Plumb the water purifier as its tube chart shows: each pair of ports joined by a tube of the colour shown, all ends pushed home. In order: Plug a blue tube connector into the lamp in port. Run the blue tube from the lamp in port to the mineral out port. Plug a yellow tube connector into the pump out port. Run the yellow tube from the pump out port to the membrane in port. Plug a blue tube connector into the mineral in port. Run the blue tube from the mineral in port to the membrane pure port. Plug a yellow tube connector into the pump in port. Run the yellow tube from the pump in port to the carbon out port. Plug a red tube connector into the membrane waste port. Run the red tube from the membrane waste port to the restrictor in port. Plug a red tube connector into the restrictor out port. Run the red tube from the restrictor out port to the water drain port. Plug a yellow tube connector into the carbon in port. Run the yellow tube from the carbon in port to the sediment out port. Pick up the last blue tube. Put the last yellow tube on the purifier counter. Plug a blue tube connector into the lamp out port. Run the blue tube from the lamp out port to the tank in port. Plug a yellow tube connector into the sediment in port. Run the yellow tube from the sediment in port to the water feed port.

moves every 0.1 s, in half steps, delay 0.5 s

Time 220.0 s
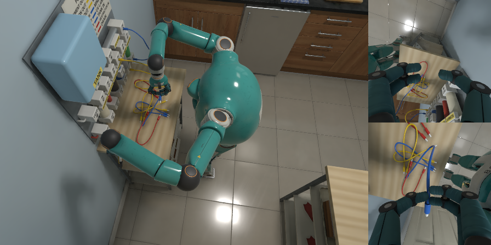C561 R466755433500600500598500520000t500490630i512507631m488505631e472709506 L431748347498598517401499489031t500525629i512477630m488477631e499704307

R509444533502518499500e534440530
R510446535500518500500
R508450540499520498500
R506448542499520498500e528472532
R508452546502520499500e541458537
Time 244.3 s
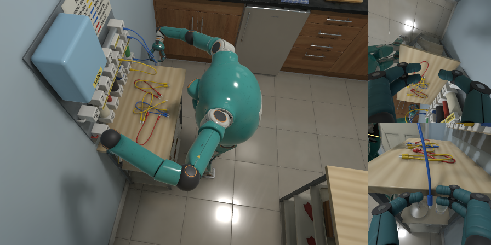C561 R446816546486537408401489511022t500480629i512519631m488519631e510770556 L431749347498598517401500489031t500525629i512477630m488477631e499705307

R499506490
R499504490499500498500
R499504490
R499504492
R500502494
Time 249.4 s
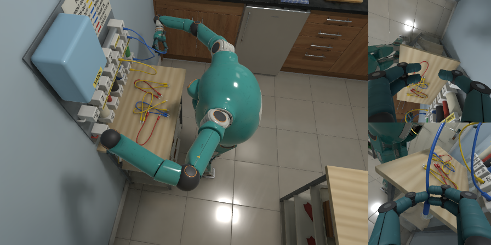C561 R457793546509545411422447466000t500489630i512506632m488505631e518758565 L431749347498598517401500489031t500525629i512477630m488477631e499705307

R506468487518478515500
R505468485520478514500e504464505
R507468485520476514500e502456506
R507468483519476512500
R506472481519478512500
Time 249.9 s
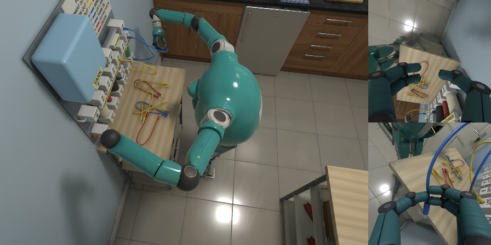C561 R459784544519561424441445441000t500489630i512506632m488505631e519750567 L431749347498598517401500489031t500525629i512477630m488477631e499705307

R504468482518478515500e503466503
R506468481518478515500
R507468478520478514500e500466500
R507466476520476514500
R507466476518476515500e499468496
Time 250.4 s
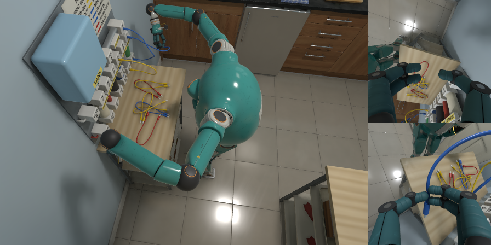C561 R461776540526577442463452420000t500489630i512506632m488505631e520740568 L431749347498598517401500489031t500525629i512477630m488477631e499705307

R508468476515476514500e499466498
R508466476515476514500
R509468471514474514500e496472495
R510456469512474517500
R512456462512472515500e495464491
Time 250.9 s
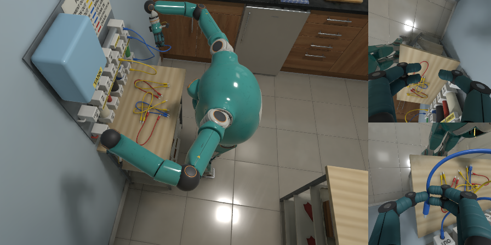C561 R462768534524590463488465407000t500489630i512506632m488505631e520731568 L431749347498598517401500489031t500525629i512477630m488477631e499705307

R512458456510472511500e488464489
R510452450509472514500e487462488
R511454447507472514500e485464486
R510454444507472514500e479464482
R508462440507472513500e475466477
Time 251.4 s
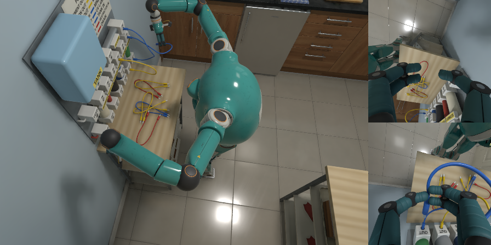C561 R465757527518597482516479404000t500489630i512506632m488505631e519722567 L431749347498598517401500489031t500525629i512477630m488477631e499704307

R505464435507474514500
R501476432508476512500e463468468
R494494430510480509500e456470465
R487496428508486510500
R485502427507490508500
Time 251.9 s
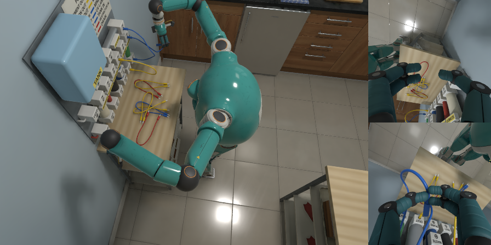C561 R467745512508599494544491410000t500489630i512505632m488505631e514712563 L431748347498598517401500489031t500525629i512477630m488477631e499705307

R484504429507494508500e453476451
R482510432506498506500e460470448
R480512433506500506500
R478516431506502506500
R472520433508504506500
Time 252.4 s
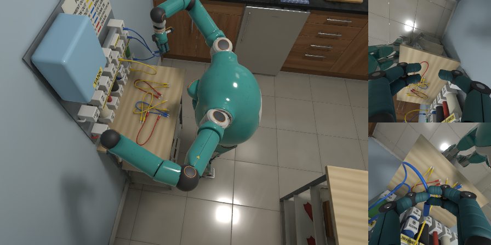C561 R465742492499600503558504419000t500489630i512505632m488505631e501706552 L431749347498598517401500489031t500525629i512477630m488477631e499705307

R469526441512510509500
R468538452514514510500e463496437
R469550466513518508500
R469558479511520507500
R468566488510520505500
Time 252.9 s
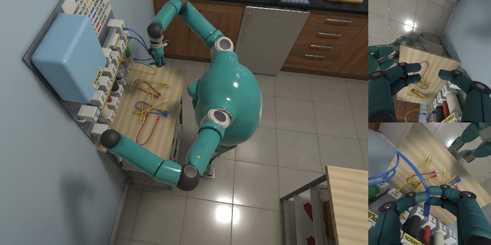C561 R458746474493599511558513419000t500489630i512505632m488505631e488701536 L431749347498598517401500489031t500525629i512477630m488477631e499705307

R469566492511520507500
R470566494509520507500
R468564494508518506500
R465562497510520505500
R460562501510522505500e481526464
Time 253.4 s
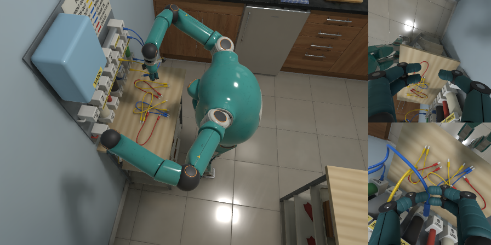C561 R449760466490596525542527413000t500489630i512504631m488505631e478705522 L431749347498598517401500489031t500525629i512477630m488477631e499705307

R458556513510522505500
R458548525510522505500
R458542536508520504500
R458536543505516502500
R462528543505514502500
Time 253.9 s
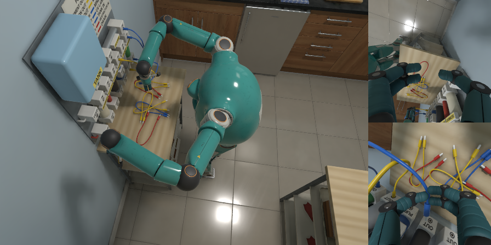C561 R440778465492593536523537410000t500489630i512504631m488505631e472713513 L431749347498598517401500489031t500525629i512477630m488477631e499705307

R471520538503512503500
R480516528503508503500
R486510520503504501500
R493504511
hold
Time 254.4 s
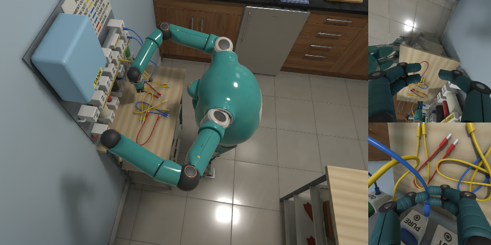C561 R429789475497590544506544410000t500489631i512504631m488505631e470721511 L431749347498598517401500489031t500525629i512477630m488477631e499705307

hold
hold
hold
hold
R497500499
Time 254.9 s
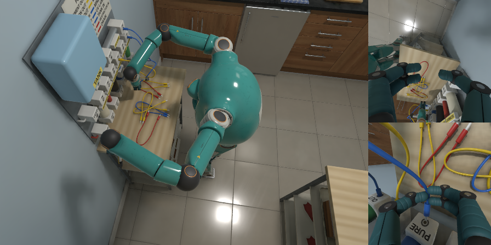C561 R425791480499589546502546411000t500489630i512504631m488505631e470722512 L431749347498598517401500489031t500525629i512477630m488477631e499705307

R497502499500502500500
R496502499
R492502503500502500500
R491504503500502500500
R490504501499502498500
R490504501499502498500
R490504501500502500500
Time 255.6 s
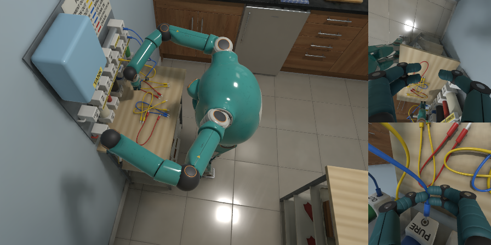C561 R425791480499589546501546411000t500489630i512504631m488505631e470723511 L431749347498598517401500489031t500525629i512477630m488477631e499705307

R492502501500502500500
R492500501
R490500501
R490502501
R492502501
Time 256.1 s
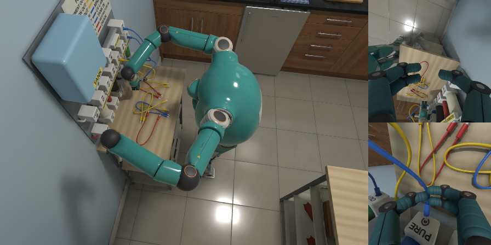C561 R423792481501589545500545411000t500489630i512504631m488505631e469724510 L431749347498598517401500489031t500525629i512477630m488477631e499705307

R492500501
R494500500
hold
R500500500
hold
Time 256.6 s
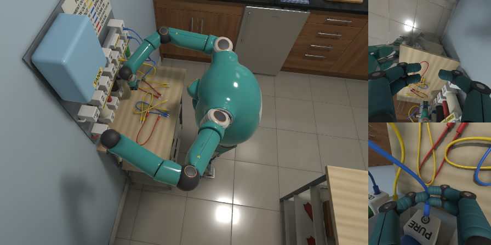C561 R420792481501589545499545411000t500489630i512504631m488505631e469725508 L431749347498598517401500489031t500525629i512477630m488477631e499705307

hold
hold
hold
hold
R496498501
